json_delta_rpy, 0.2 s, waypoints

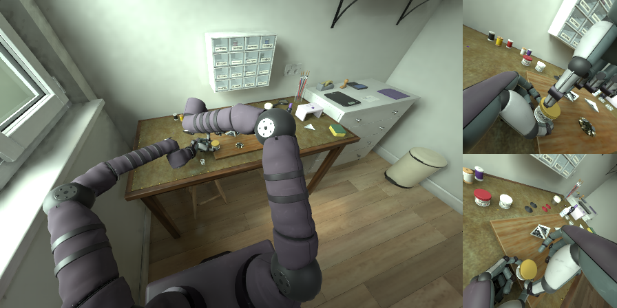R 704 -142 89, 0 0 -100, 52 -85 0, 42, tips 15 2 140, 15 82 140, 6 35 80, -9 32 70, -22 32 62. L 706 -134 30, 8 -90 -43, -100 -9 0, 22, tips 15 -11 140, 15 -61 141, 7 -35 78, -9 -33 68, -22 -32 61. Camera 51 -25 628, 67 -22 -71, -31 -95 0

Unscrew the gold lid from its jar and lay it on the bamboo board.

{"right": {"position": {"x": -0.1, "y": 0.1, "z": -0.2}, "thumb": {"thumb_x": 0.0, "thumb_y": 0.1, "thumb_z": 0.0}, "index": {"index_x": 0.0, "index_y": 0.4, "index_z": 0.1}, "middle": {"middle_x": 0.0, "middle_y": 0.0, "middle_z": -0.6}, "ring": {"ring_x": 0.0, "ring_y": 0.0, "ring_z": 0.2}, "little": {"little_x": 0.1, "little_y": -0.1, "little_z": -0.5}}, "left": {"position": {"x": 0.0, "y": -0.2, "z": -0.7}, "rotation": {"roll": -0.3, "pitch": 0.1, "yaw": -0.1}, "grip": 0.06, "thumb": {"thumb_x": 1.9, "thumb_y": -30.9, "thumb_z": -6.0}, "index": {"index_x": 3.9, "index_y": 28.0, "index_z": -12.5}, "middle": {"middle_x": 0.0, "middle_y": 0.0, "middle_z": -3.9}, "ring": {"ring_x": 0.0, "ring_y": 0.0, "ring_z": -3.9}, "little": {"little_x": 0.0, "little_y": -0.4, "little_z": -2.9}}}
